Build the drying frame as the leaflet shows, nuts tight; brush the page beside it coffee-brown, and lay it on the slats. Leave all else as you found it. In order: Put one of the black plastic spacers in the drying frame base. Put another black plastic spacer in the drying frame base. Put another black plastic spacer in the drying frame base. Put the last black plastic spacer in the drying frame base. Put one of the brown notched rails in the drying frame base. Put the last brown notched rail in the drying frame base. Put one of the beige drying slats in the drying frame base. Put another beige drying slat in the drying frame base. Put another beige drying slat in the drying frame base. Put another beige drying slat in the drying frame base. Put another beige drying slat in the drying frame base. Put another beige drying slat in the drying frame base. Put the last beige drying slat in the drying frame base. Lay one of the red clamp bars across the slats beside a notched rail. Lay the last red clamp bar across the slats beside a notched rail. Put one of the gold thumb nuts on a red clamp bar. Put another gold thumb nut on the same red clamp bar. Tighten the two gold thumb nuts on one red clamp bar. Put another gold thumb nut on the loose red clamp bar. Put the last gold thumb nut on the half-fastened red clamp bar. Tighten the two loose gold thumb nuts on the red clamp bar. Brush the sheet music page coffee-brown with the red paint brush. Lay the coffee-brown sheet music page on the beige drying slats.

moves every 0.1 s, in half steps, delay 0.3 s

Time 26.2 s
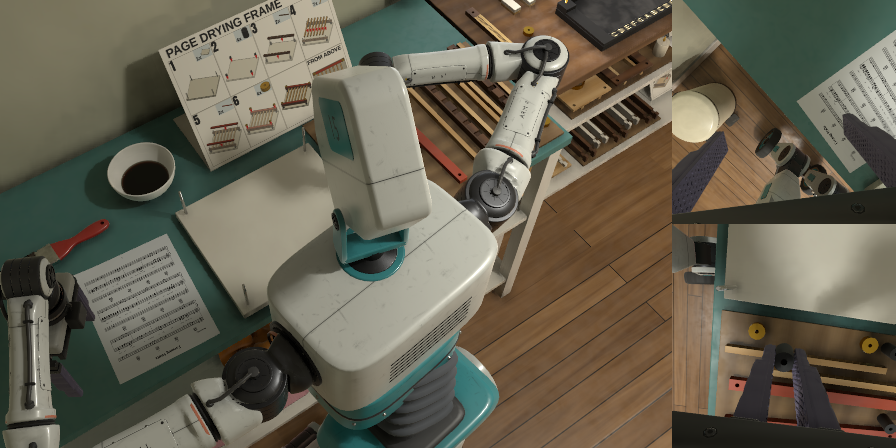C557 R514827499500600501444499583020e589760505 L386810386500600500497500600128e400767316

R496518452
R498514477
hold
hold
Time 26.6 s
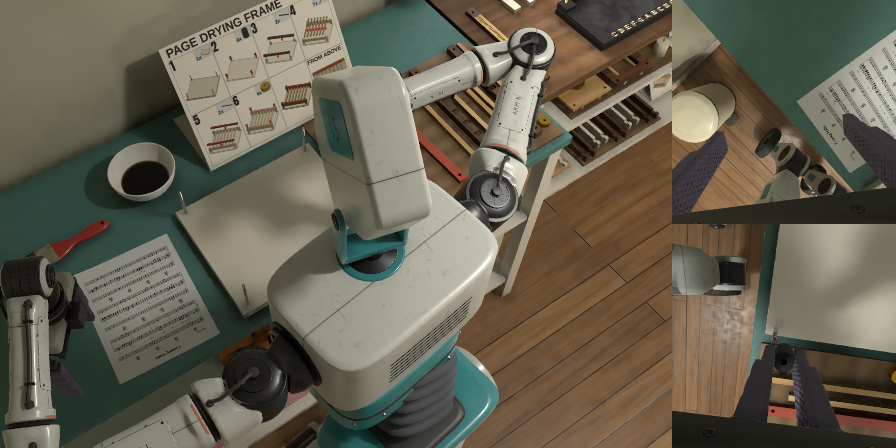C557 R513827479501600501444499583020e582757508 L386810386500600500497500600128e400767316

hold
R500506500
R500514500
R500522500
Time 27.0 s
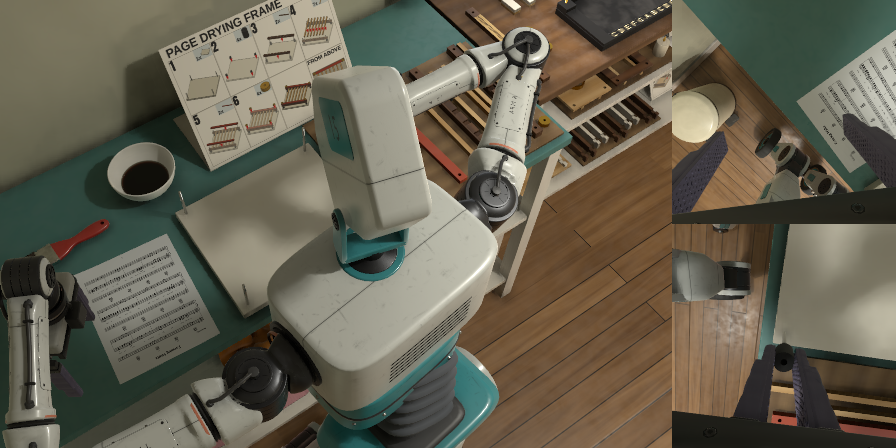C557 R513829476501600500444500583020e581758508 L386810386500600500497500600128e400767316

R500530500
R500548500e498512503
R500564500
R500570500
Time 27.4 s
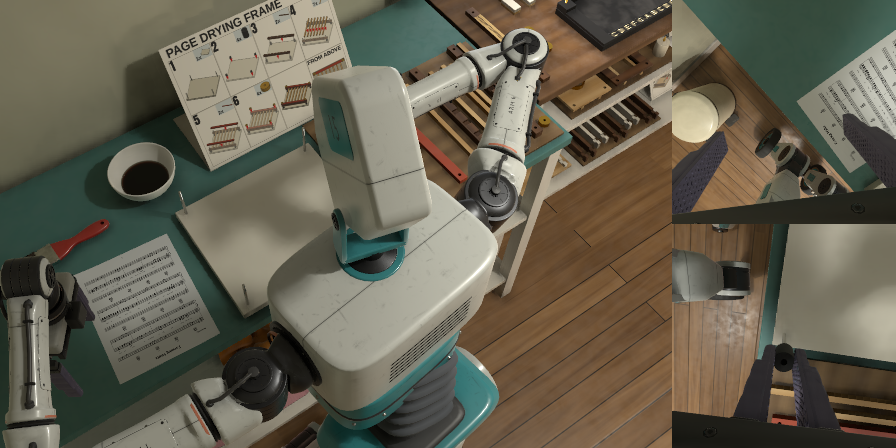C557 R513831476501600500444500583020e580759508 L386810386500600500497500600128e400767316

R500568500
R500548500
R500528500
R501514498
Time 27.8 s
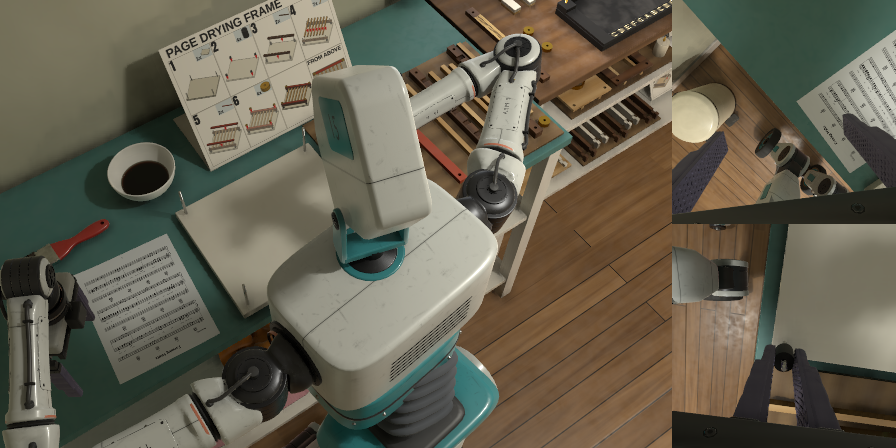C557 R513844476501600500444501583020e579764509 L386810386500600500497500600128e400766316

hold
hold
R500502500500500500516
hold
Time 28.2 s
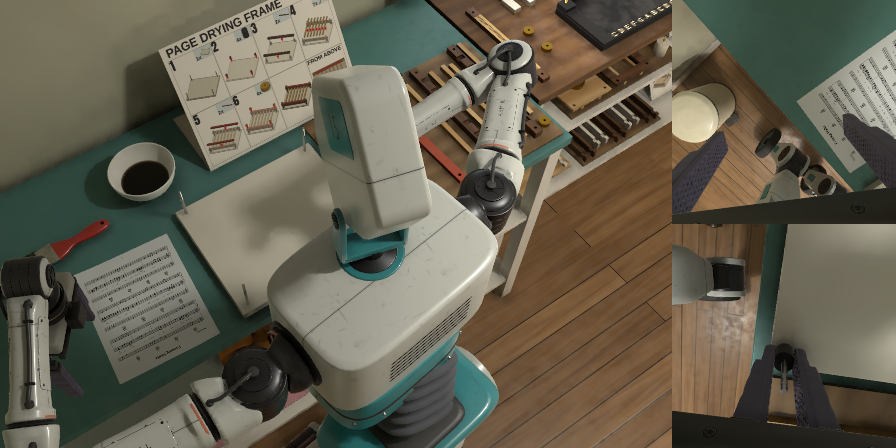C557 R513851476501600500444500583020e578767510 L386810386500600500497500600128e400766316

hold
hold
hold
hold
R500484500
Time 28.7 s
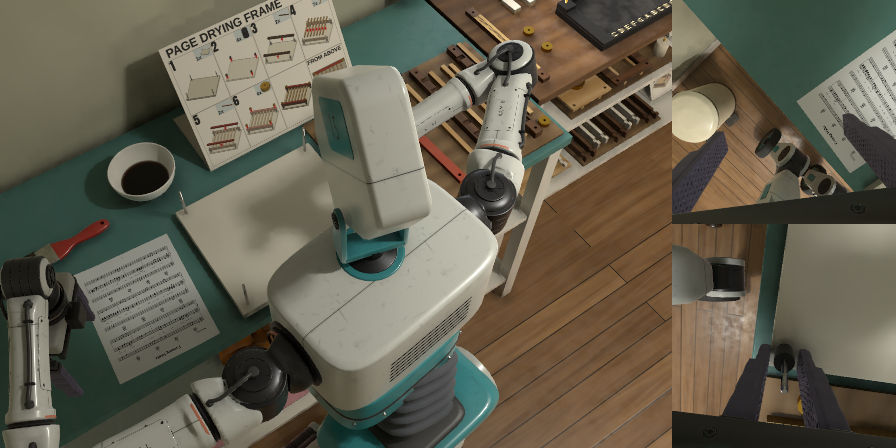C557 R513852476500600500444500583036e578767510 L386810386500600500497500600128e400766316

R500466500
R499440502
R498420506498498499505
R491418525498494499500e512462493
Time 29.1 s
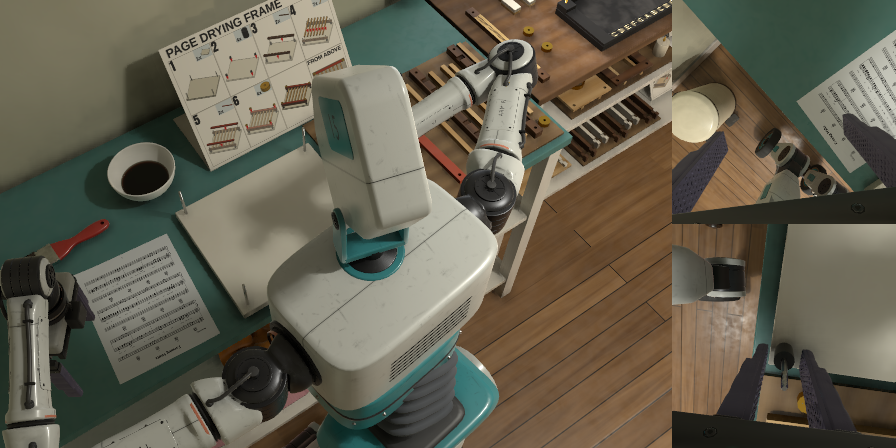C557 R513849476500600500444500583036e578767510 L386810386500600500497500600128e400766316

R483434548500492500500
R474460573500492500500
R468484589500490500500
R465496597501490498500
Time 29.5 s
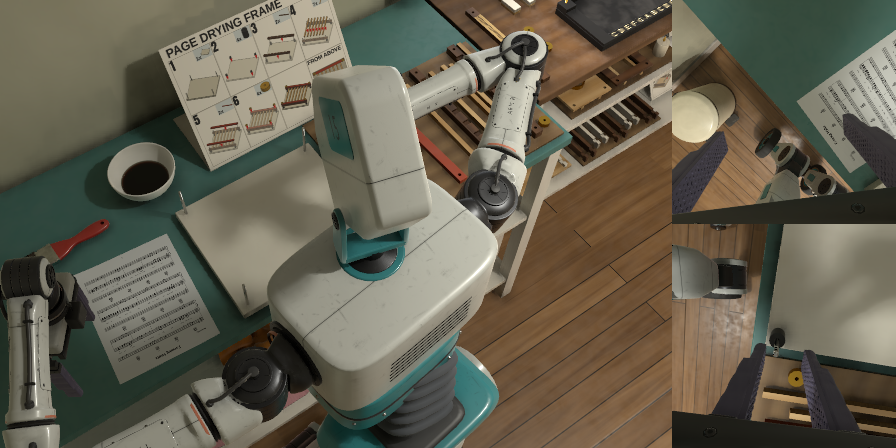C557 R512833480500600500441500581041e581760508 L386810386500600500497500600128e400766316

R465500597501492498500
R465502597502492501503e474496507
R466502600502492501500
R464500599502492501500
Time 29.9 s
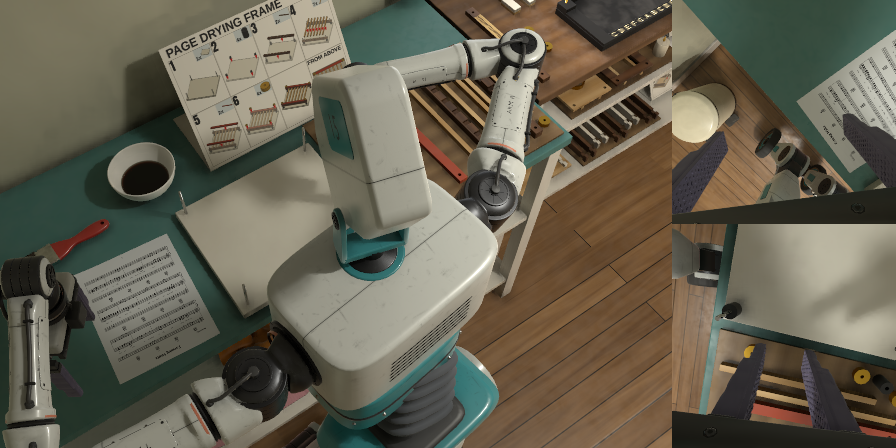C557 R505830499501600500436501577041e579759509 L386810386500600500497500600128e400766316

R465502597502492501500
R465508597502490501494
R465518594503490499500
R470540579504490501500
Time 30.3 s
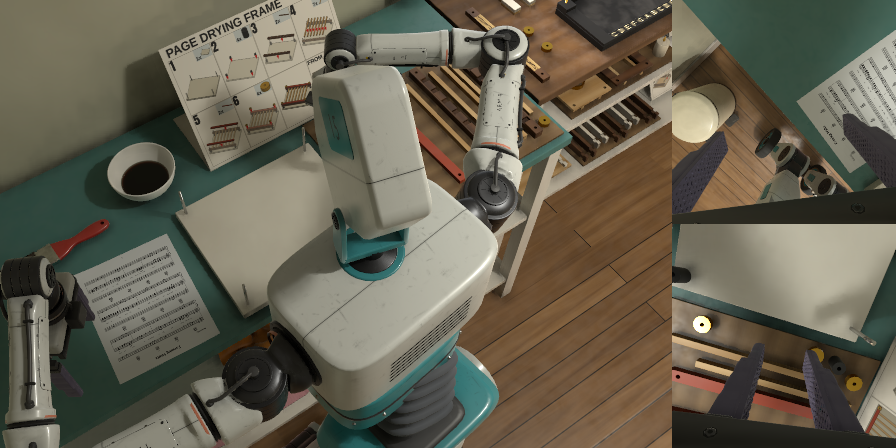C557 R497830520500600499432501573044e572759510 L386810386500600500497500600128e400766316

R478558560503490502504
R489556536
R496540514502496501500
R499522502
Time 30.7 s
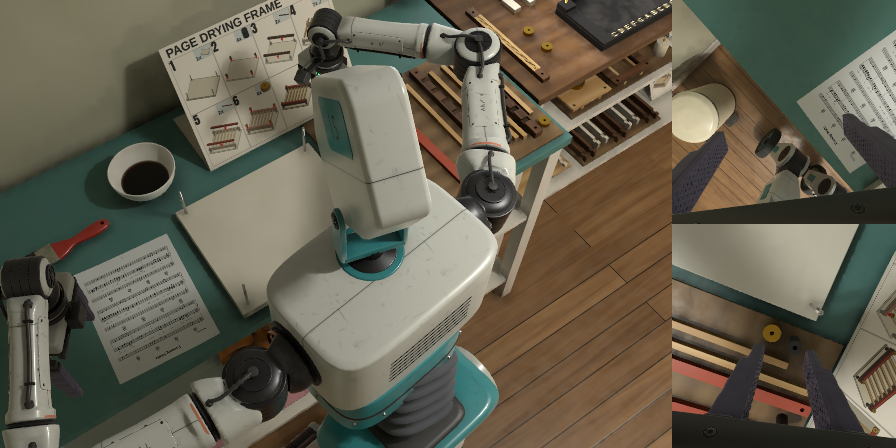C557 R490836538500600499426501568038e561761512 L386810386500600500497500600128e400766316

hold
R500502500
hold
R500502500
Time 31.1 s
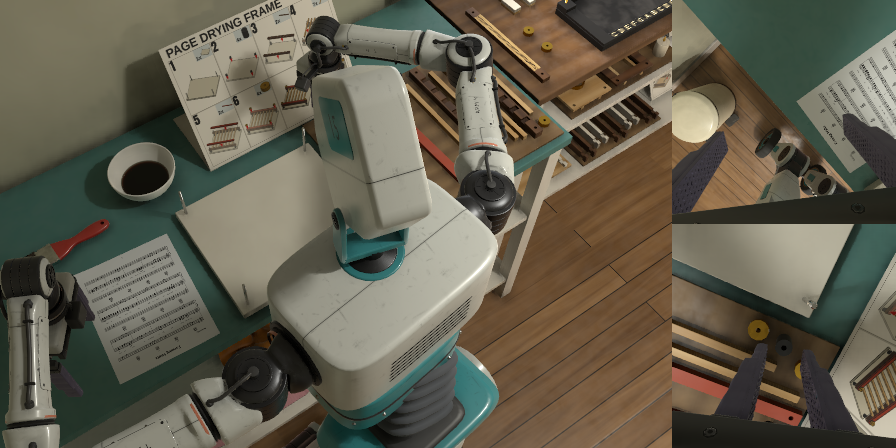C557 R489843541500600500424500566038e558765512 L386810386500600500497500600128e400766316

R500510500e494496501
R500522500
R500536500
R502548501
R501540503
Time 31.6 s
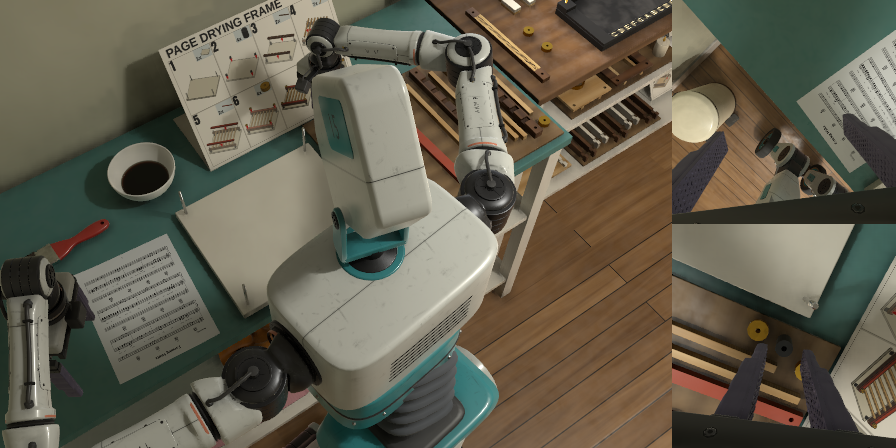C557 R489844541500600500425500566038e558765512 L386810386500600500497500600128e400766316

R500528500
R500514500
hold
hold
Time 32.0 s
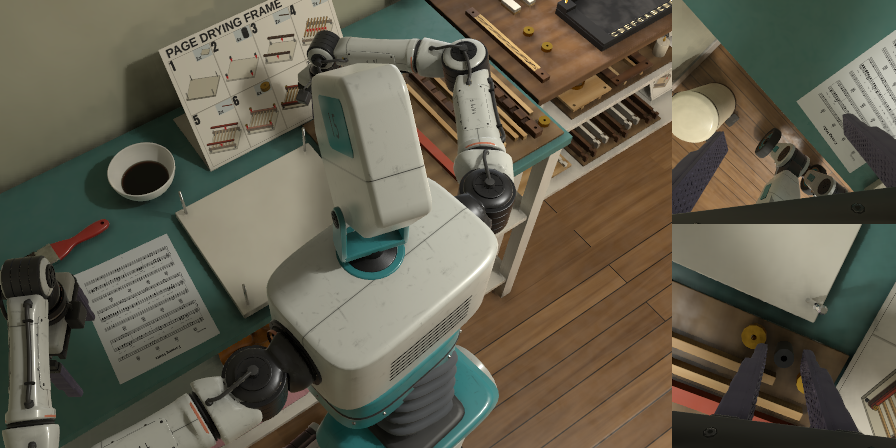C557 R489853541500600500424500566038e557769512 L386810386500600500497500600128e400766315

hold
R500498500501500498476
hold
R498500499500500500500
hold
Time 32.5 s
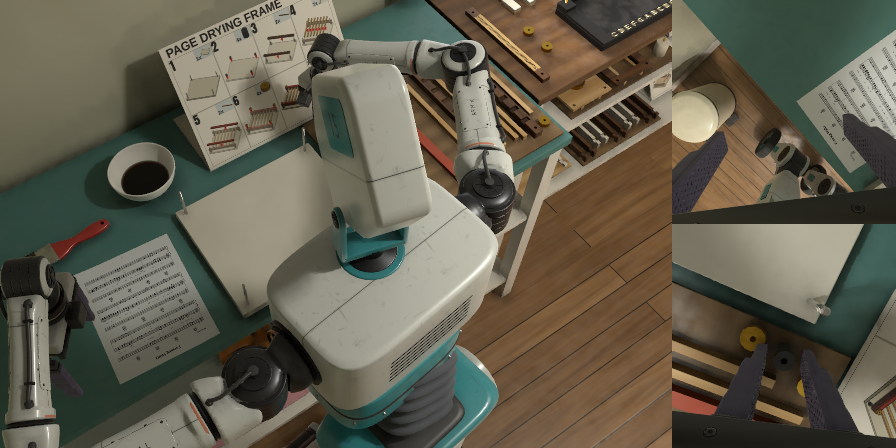C557 R489854541500600500425500566038e557769512 L386810386500600500497500600128e400766315

hold
hold
hold
hold
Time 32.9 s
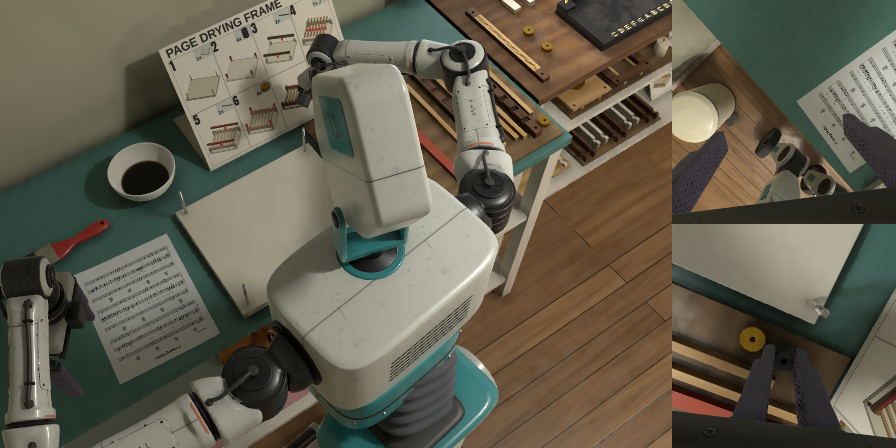C557 R489854541500600500425500566020e556769512 L386810386500600500497500600128e400766315

R500482500500500500490
R500462500
R500430500
R498406499
R488398492
R474406481
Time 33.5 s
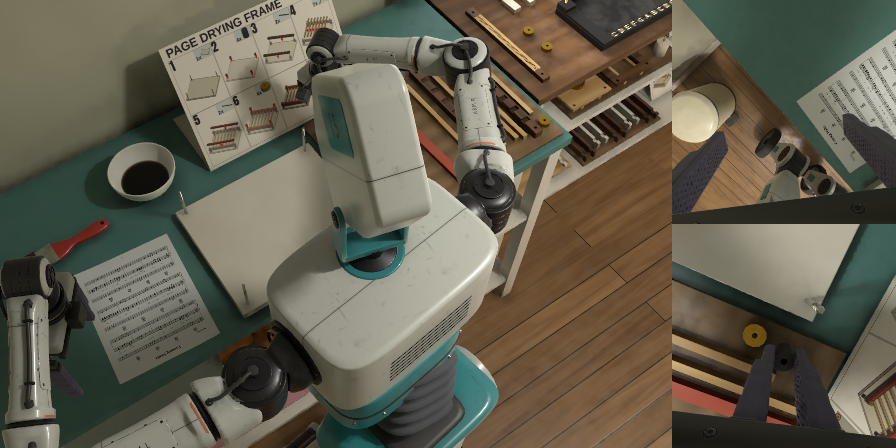C557 R489848541500600500425500566020e557768512 L386810386500600500497500600128e400766315

R453438469
R438474460
R446504465e456490495
R466516478e473498497
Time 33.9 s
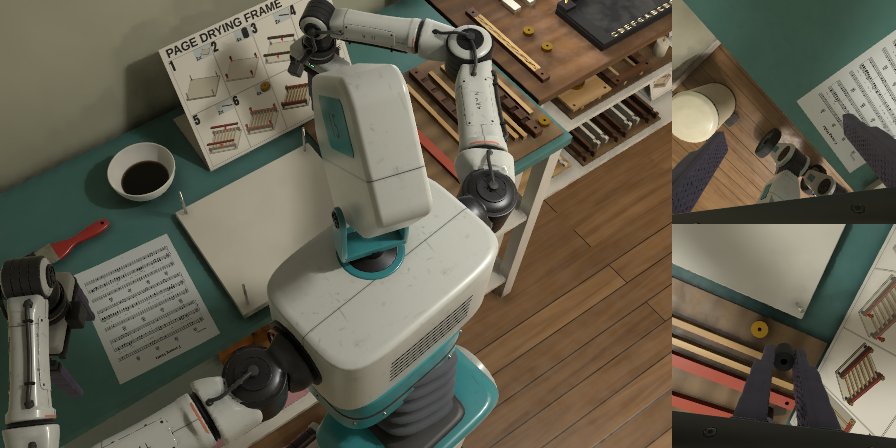C557 R485828539500600501425500566020e557760512 L386810386500600500497500600128e400766315

R487512491
hold
R500502500
hold
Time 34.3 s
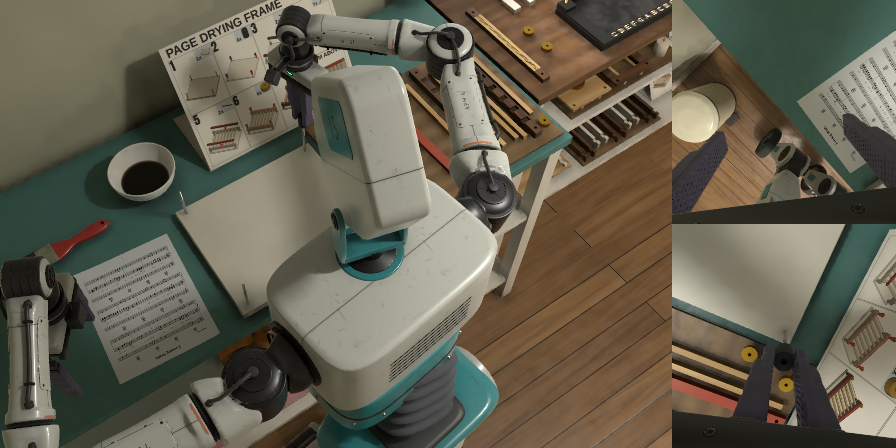C557 R476828532501600500425500566020e548758511 L386810386500600500497500600128e400766316

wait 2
R500506500
R500516500
R500526500
R500534500
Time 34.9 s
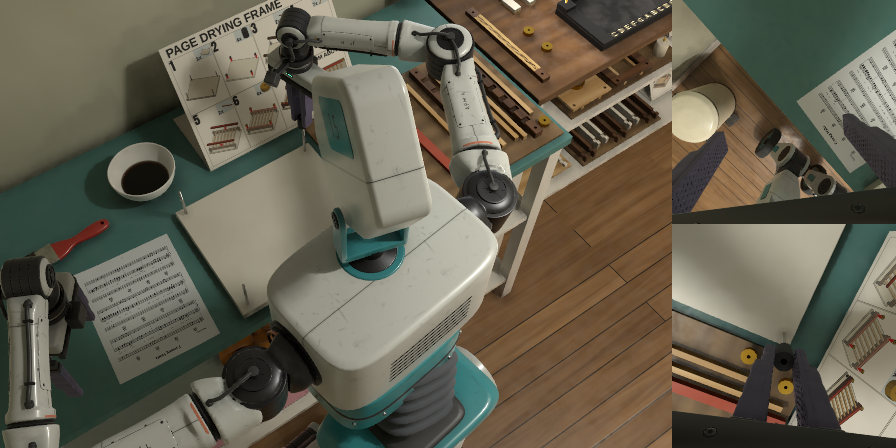C557 R476829532500600500425500566020e548758511 L386810386500600500497500600128e400766316

R502548501
R500562500
R500570500
R500564500
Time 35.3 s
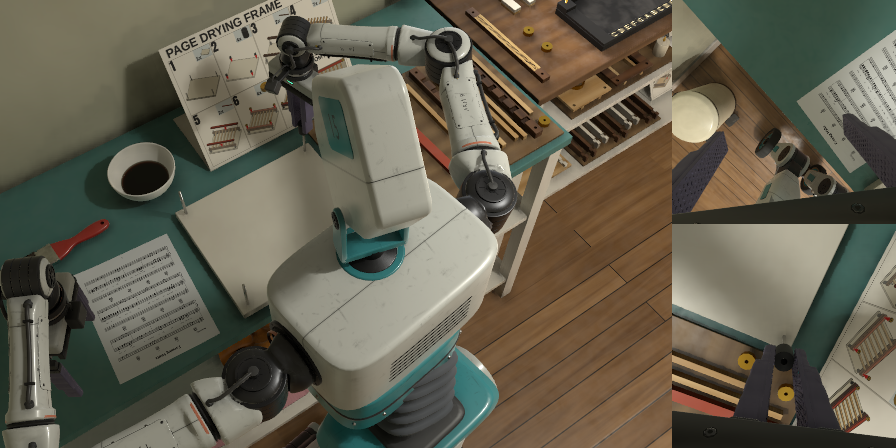C557 R476835532500600500425500566020e547760511 L386810386500600500497500600128e400766316

R500546500
R500528500
R500514500
hold
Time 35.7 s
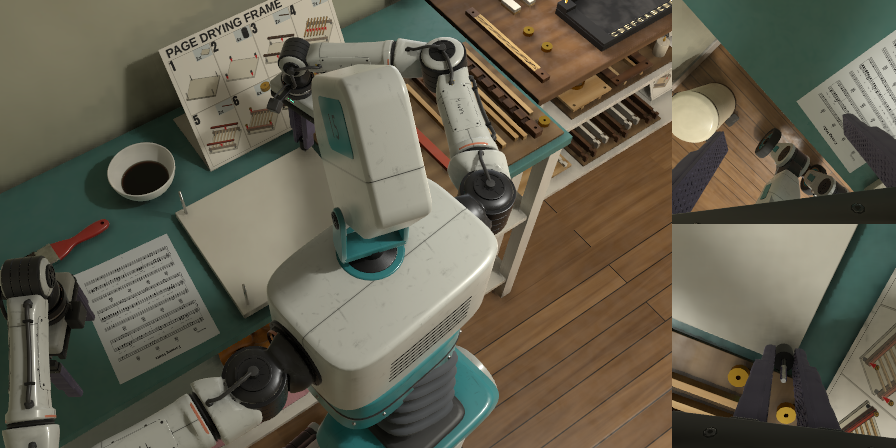C557 R476849532501600500425500566020e546767512 L386810386500600500497500600128e400766316

hold
R500502500500500500516
hold
hold
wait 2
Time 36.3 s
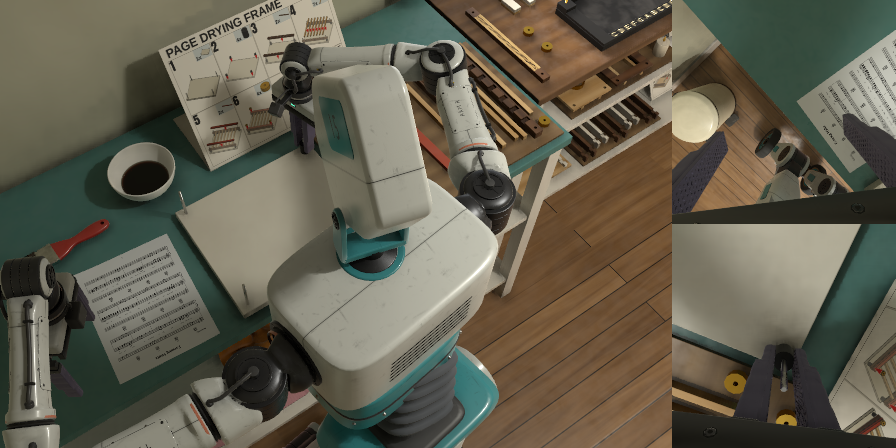C557 R476851532500600500425500566020e546768512 L386810386500600500497500600128e400766316

hold
R500482500
R500462500
R502434501
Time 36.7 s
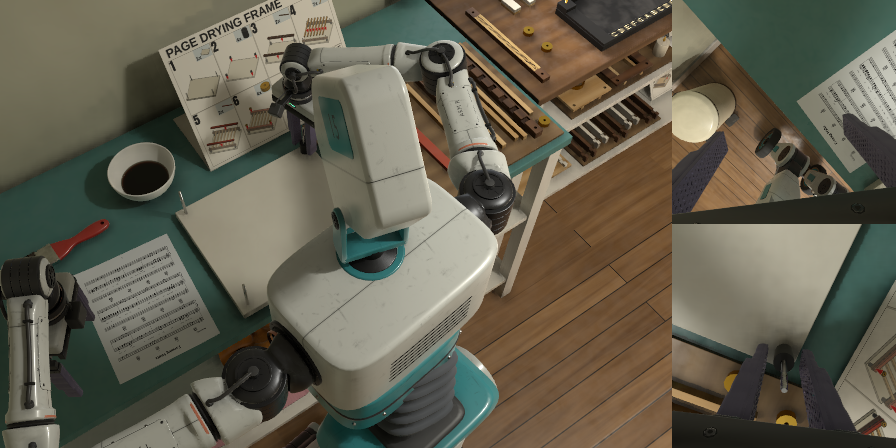C557 R476851532500600500425500566036e546769512 L386810386500600500497500600128e400766316

R507414507500500500505
R527418525
R550440544
R567468563
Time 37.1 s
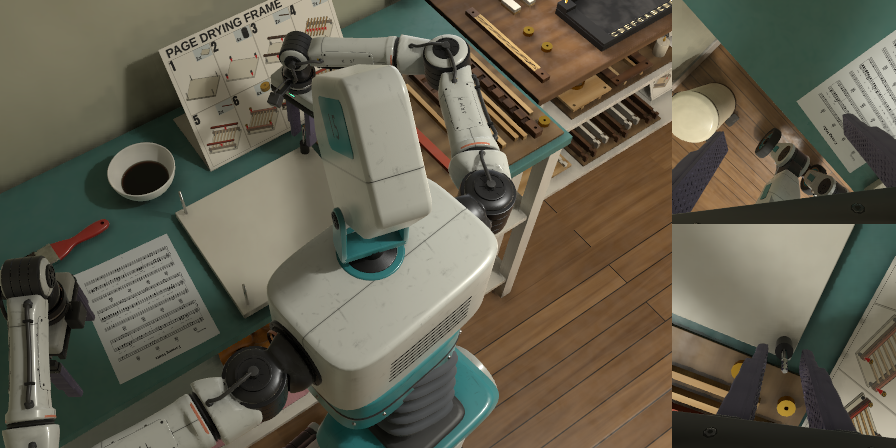C557 R476841532500600500425500566036e547765512 L386810386500600500497500600128e400766316

R576490571e543494500
R581500574
R581500574
R581506574501500498503
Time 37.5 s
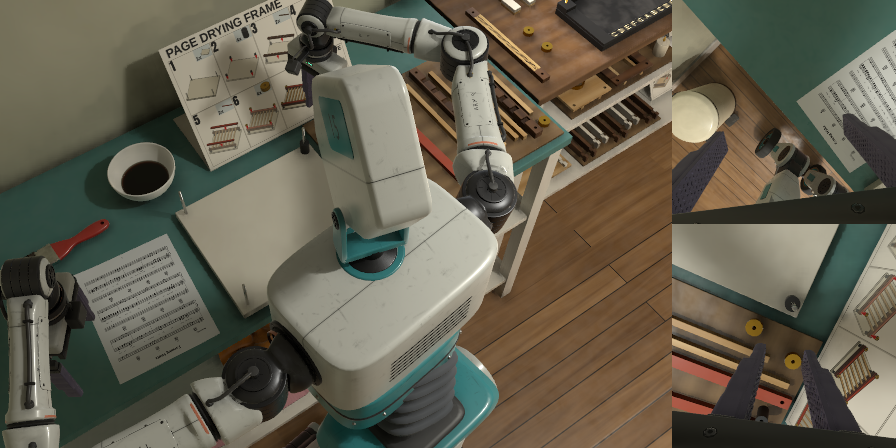C557 R487830543500600500424500566041e555760512 L386810386500600500497500600128e400766316

R578516570
R568538561
R550556547
R529556529500502500503
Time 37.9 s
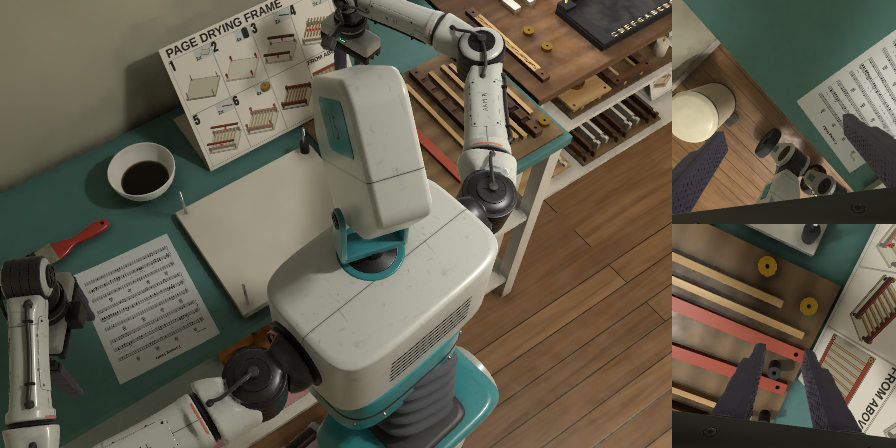C557 R505831559500600500424500565041e562761512 L386810386500600500497500600128e400766316

R511542512500500500494
R501522503
R500508500
hold
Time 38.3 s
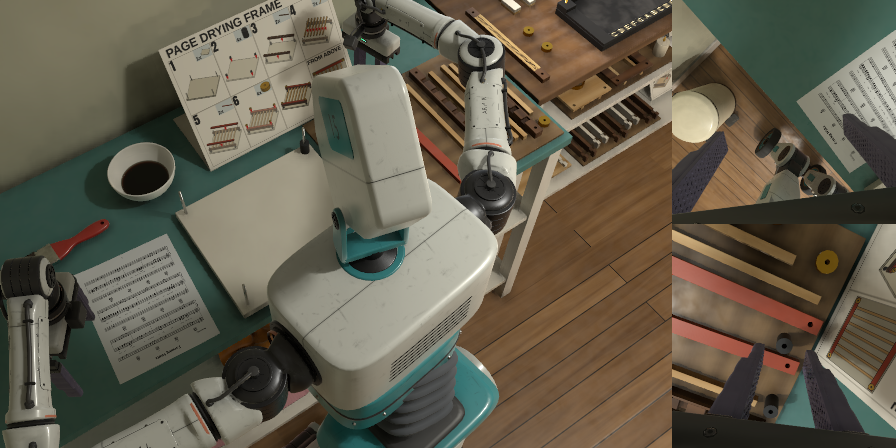C557 R514841568500600499425500566044e563766512 L386810386500600500497500600128e400766316

hold
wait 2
R500510500
R500522500
R500538500
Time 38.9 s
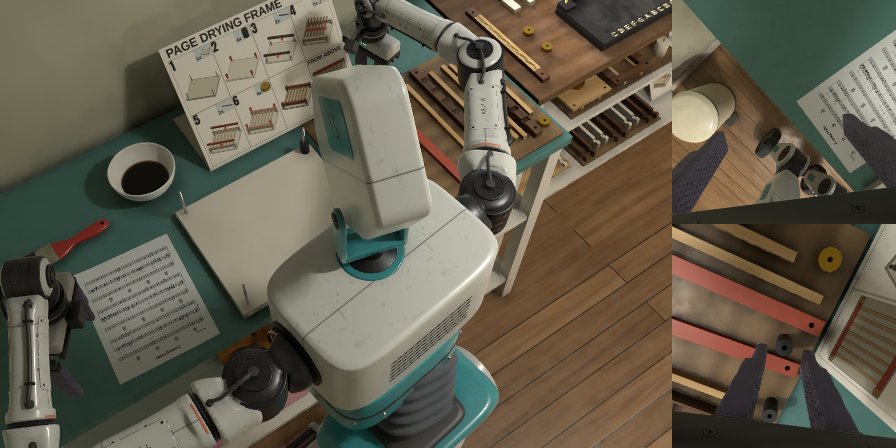C557 R514843568500600500424500565038e563767512 L386810386500600500497500600128e400766316

R500546500
R500540500502502501500
R498528499
R500514500
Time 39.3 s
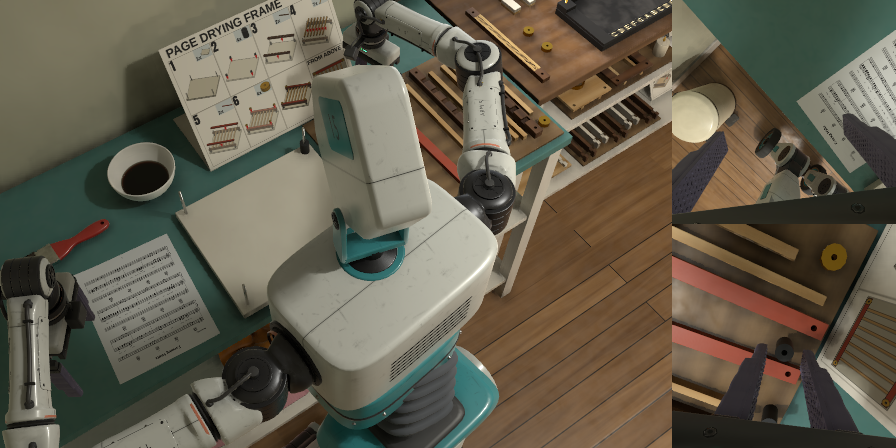C557 R514849568500600500424500566038e563769512 L386810386500600500497500600128e400766316

hold
R500500500
hold
R500500500500500500476
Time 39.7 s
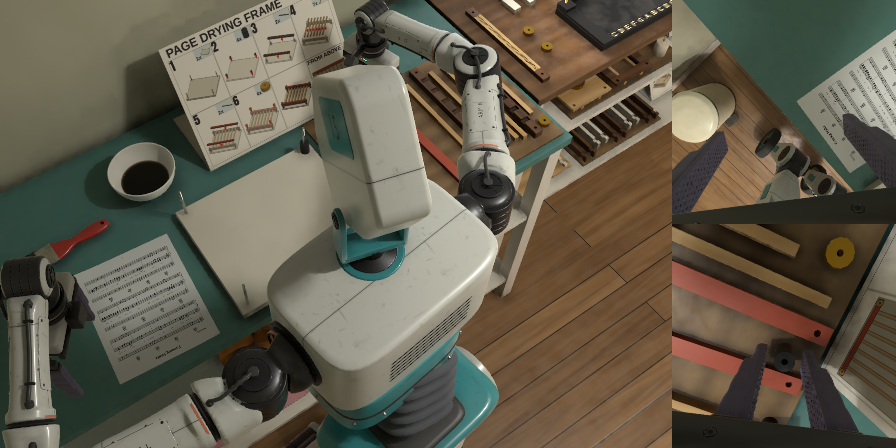C557 R514854568500600500425500566038e563772512 L386810386500600500497500600128e400766316

hold
hold
hold
hold
hold
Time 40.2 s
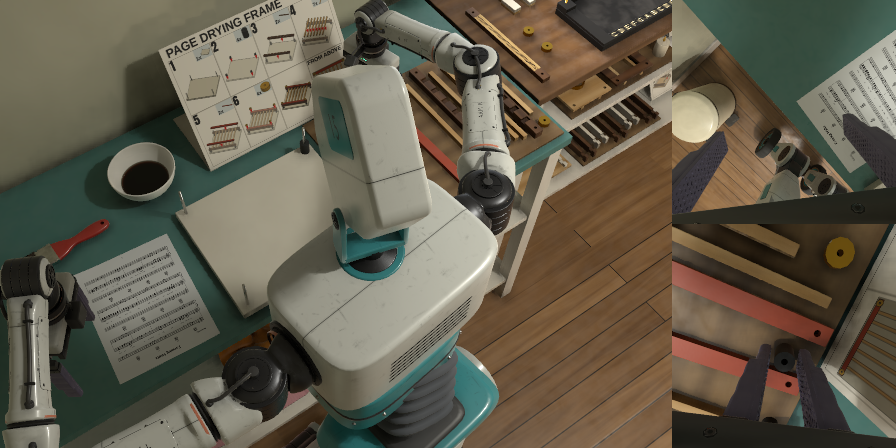C557 R514854568500600500425500566021e563772512 L386810386500600500497500600128e400766316

hold
R500500500500500500490
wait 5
R500484500
R500462500
R500432500
R499410497e508458498
R492402483e512450496
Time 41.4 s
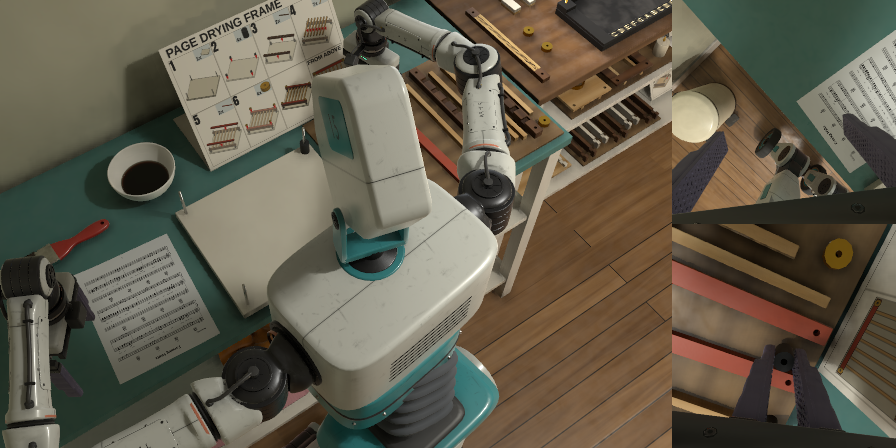C557 R514852568500600500425499566021e563772512 L386810386500600500497500600128e400766316

R482408462e514460497
R469436437e520472494
R459464416
R452486405
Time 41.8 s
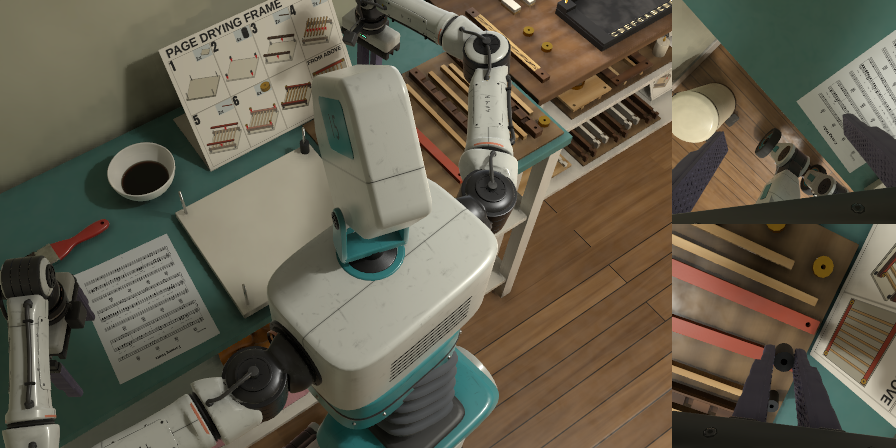C557 R513833566499600501425499566021e565763512 L386810386500600500497500600128e400766316

R452496402
R452500402
R450500401
R449502400
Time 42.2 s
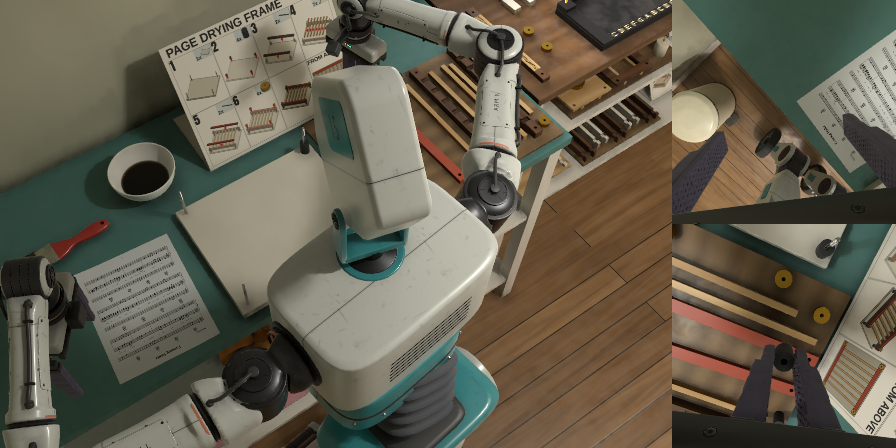C557 R504826547500600501425499566021e570759511 L386810386500600500497500600128e400766316

R450502401e472490503
R452502402e467486503
R452500402
R452500402
